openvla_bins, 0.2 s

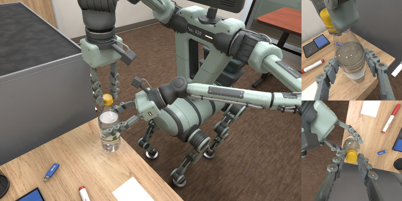R -120 -15 557, -7 76 64, -73 40 -55, 31. L -130 70 629, -88 44 16, -18 -64 74, 59. Camera 581, 7 -76 -65

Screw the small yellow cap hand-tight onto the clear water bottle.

128 128 127 129 128 129 123 128 128 128 128 128 128 117
